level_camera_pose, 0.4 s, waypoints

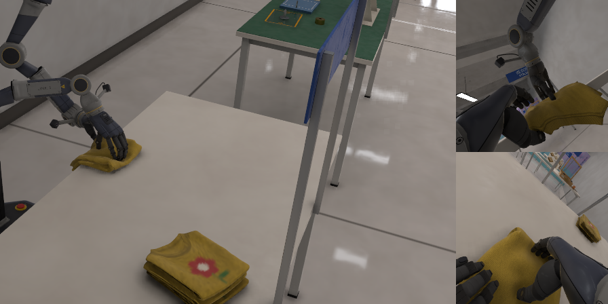R -276 1029 1716, -3 100 1, 90 3 -44, 80, tips 15 -1 124, 21 95 125, 4 94 126, -13 95 121, -27 92 108. L -317 1043 1814, 60 42 -68, -28 91 31, 64, tips 15 -8 125, 21 -86 126, 4 -87 126, -13 -88 122, -29 -86 110. Base. Camera 1051, 5 50 86, 99 -11 0
R431757679497600501590503456080t500500500i500500500m500500500r500500500l500500500 L421761704560542432472591531064t500500500i500500500m500500500r500500500l500500500 B500500500

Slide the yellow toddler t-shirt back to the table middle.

R431757679497600501590503456081l500503498 L425759718561546436468589533073t500505499i500496499m500497500r500497499l501494498
